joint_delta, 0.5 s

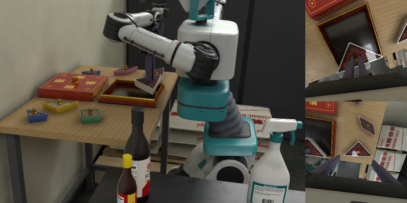R joints 18 111 7 117 121 -102 28, 297 -406 197, 0 0 -100, 0 -100 0, 128. L joints 106 -8 -87 97 -74 88 -88, 280 -116 93, 0 -1 -100, -23 -97 1, 14. Torso joints 263. Base. Camera 3 1379 562, 16 -92 -36, -98 -18 3

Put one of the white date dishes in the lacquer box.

R501499500500500500500500 L493489492490493496497486
